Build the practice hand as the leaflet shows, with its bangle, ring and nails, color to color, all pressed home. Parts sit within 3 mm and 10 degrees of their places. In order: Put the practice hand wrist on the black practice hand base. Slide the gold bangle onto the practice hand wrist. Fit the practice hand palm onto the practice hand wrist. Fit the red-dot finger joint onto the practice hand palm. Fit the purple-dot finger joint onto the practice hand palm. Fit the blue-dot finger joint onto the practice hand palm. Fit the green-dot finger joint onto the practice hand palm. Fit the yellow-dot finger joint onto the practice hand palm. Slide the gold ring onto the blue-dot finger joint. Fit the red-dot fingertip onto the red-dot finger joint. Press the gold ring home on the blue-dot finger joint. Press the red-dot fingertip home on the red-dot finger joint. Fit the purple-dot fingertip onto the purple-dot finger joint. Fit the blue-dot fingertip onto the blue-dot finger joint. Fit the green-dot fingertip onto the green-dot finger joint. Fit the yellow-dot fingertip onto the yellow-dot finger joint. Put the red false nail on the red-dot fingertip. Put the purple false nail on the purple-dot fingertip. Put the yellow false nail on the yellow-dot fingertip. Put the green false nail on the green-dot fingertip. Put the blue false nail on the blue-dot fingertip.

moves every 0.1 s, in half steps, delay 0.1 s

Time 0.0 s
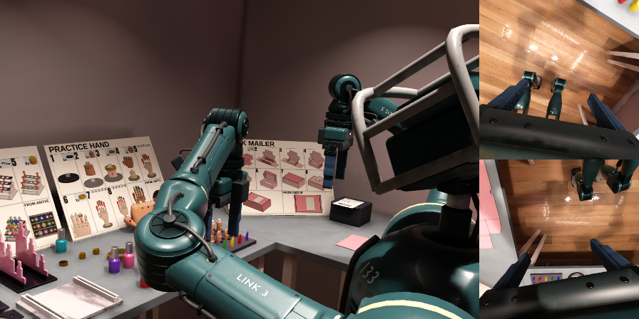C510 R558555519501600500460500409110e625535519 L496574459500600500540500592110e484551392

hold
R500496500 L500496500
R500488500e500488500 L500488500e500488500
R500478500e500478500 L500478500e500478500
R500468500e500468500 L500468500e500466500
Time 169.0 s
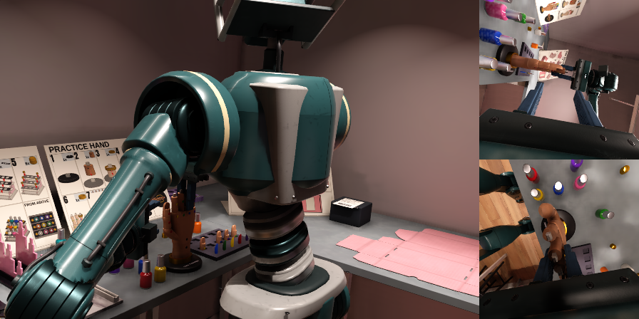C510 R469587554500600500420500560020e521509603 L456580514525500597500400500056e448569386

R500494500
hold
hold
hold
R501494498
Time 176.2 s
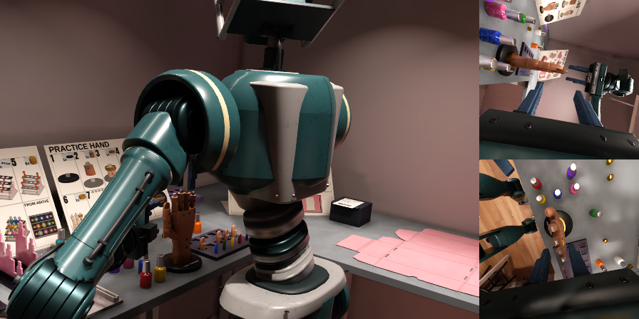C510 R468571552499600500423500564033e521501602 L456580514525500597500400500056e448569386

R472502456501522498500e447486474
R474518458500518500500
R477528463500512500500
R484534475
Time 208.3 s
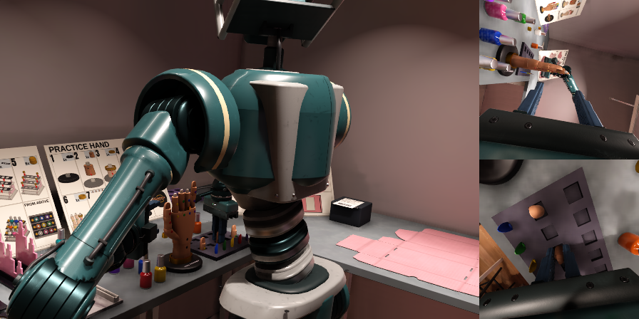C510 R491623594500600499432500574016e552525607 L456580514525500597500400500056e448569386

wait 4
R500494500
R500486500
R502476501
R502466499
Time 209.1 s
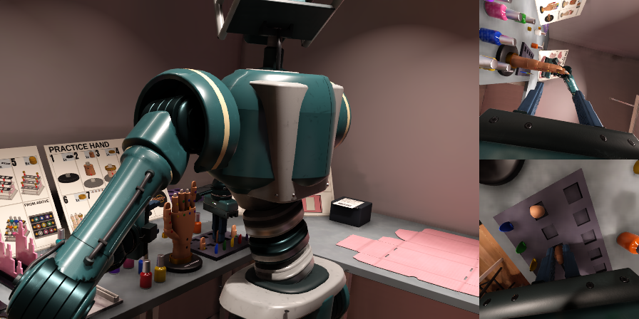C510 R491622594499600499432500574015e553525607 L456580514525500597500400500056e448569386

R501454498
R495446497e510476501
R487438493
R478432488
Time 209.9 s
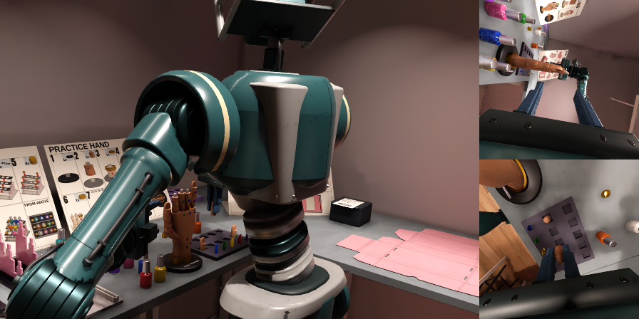C510 R485597590499600500433500574015e554516607 L456580514525500597500400500056e448569386

R463426469
R462432465
R462440457
R462448449500502500500
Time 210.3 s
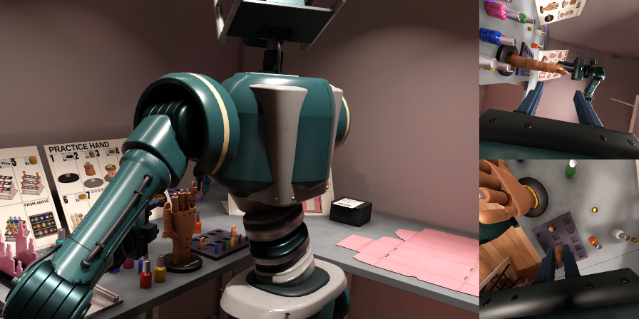C510 R476579583500600500433500574015e544508607 L456580514525500597500400500056e447570386

R461454442
R460458438500502500500
R465464437
R475472438e450474487
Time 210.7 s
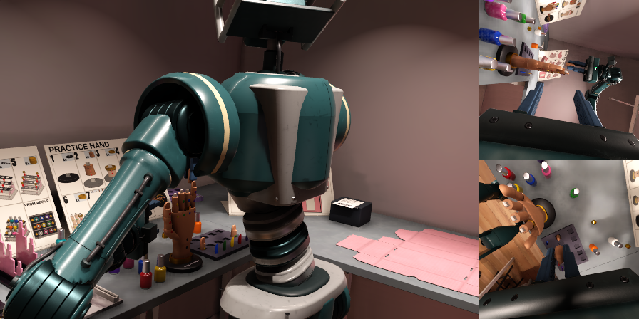C510 R467570570500600500433500575015e532503604 L456580514525500597500400500056e447570386

R491480446e466478489
R505490456e481486493
R515500465498502499500e493496496
R518506472e496498499
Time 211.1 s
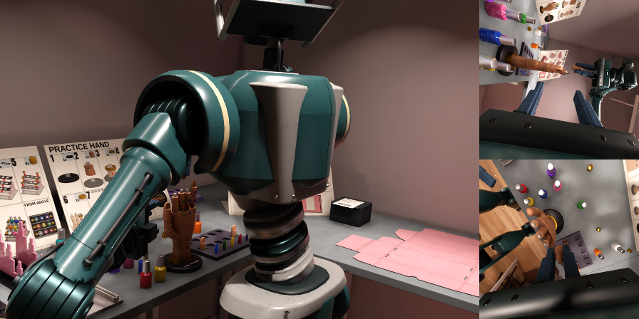C510 R466566559500600500434500575015e527499603 L456580514525500597500400500056e448569386

R518510478
R514514485
R509514490
R503512495
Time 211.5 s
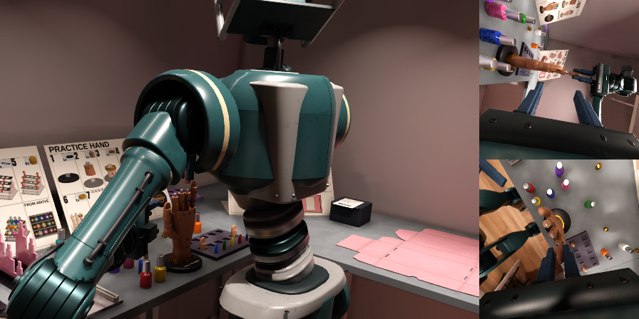C510 R470569555500600499434500575015e526500603 L456580514525500597500400500056e448569386

R502510499
R502508499
hold
hold
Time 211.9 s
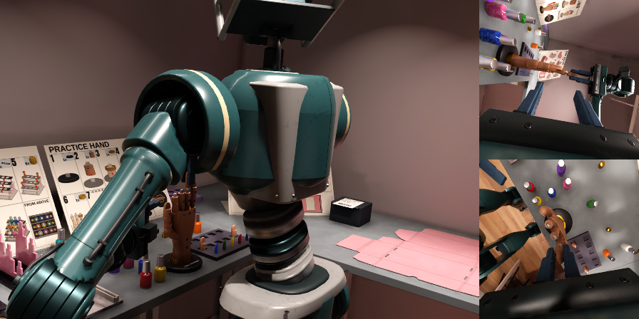C510 R470570554500600499434500575015e526501603 L456580514525500597500400500056e448569386

hold
R498500501
hold
R497502503
R495504503
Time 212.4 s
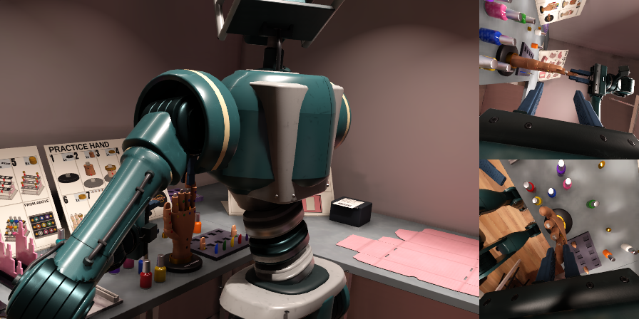C510 R470570555500600499434500575015e526501603 L456580514525500597500400500056e448569386

hold
R498504499
hold
hold
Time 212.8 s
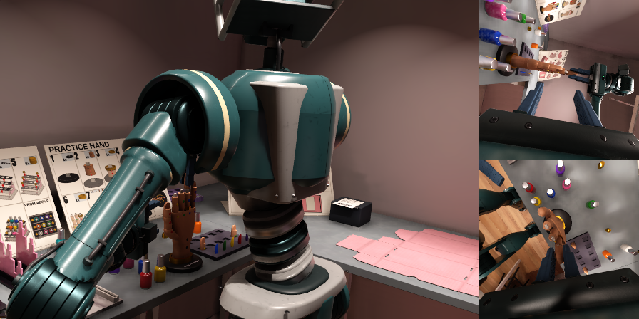C510 R469571555500600499434501575015e525501603 L456580514525500597500400500056e448569386

hold
R500500500
R500502500
R500506500
R500506500
R500506500
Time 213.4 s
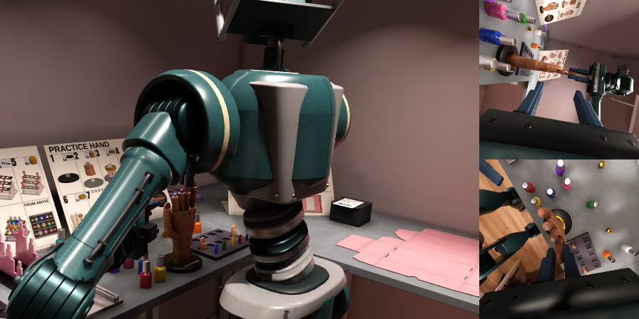C510 R469572555500600499434501575015e525502603 L456580514525500597500400500056e448569386

R500506500
hold
hold
hold
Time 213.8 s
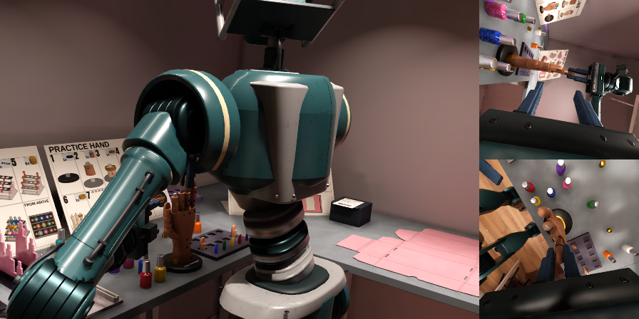C510 R469573555500600499434501575015e525502603 L456580514525500597500400500056e448569386

hold
R500500500
R500502500
hold
R502502501
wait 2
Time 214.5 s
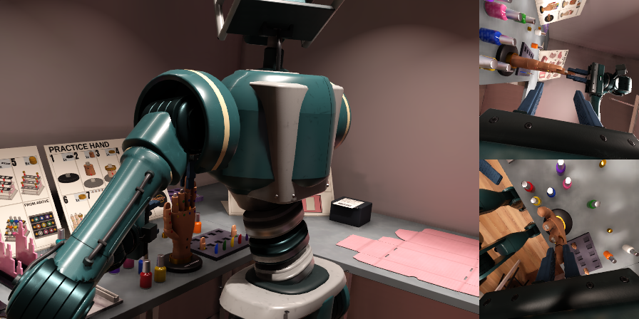C510 R470573555500600499434500575015e525502603 L456580514525500597500400500056e448569386

hold
R500502500
R500504500
R500506500
R500506500
R500508500
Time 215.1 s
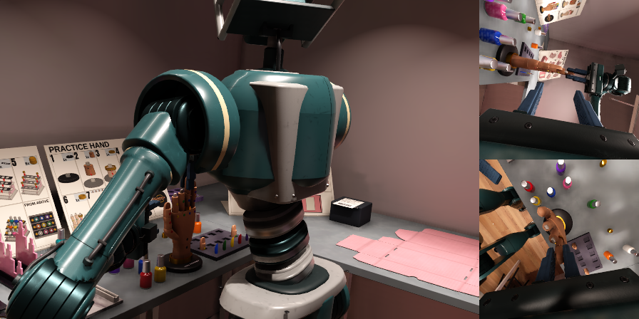C510 R470574555500600499434500575015e525503603 L456580514525500597500400500056e448569386

R500510500
R500512500
R500514500
R500512500
R500510500
R500508500
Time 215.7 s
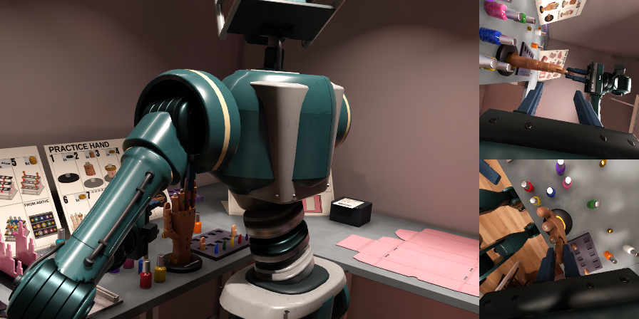C510 R470574555500600499434500575015e525503603 L456580514525500597500400500056e448569386

R499506502
hold
hold
R500506500500500500509
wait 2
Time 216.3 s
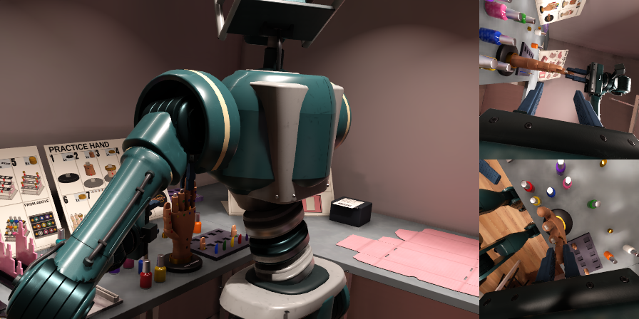C510 R470574555500600499434500575016e525503603 L456580514525500597500400500056e448569386

R500506500500500500509
R500504500
R500502500
R500498500
R500496500
R500492500
R499490502
R499492502500500500509
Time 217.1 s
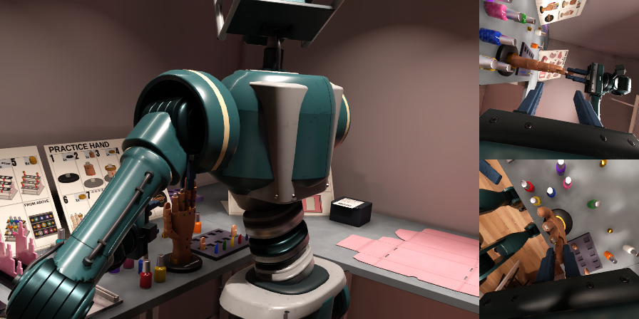C510 R470573555500600499434500575016e525503603 L456580514525500597500400500056e448569386

hold
hold
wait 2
R500502500502500501490
hold
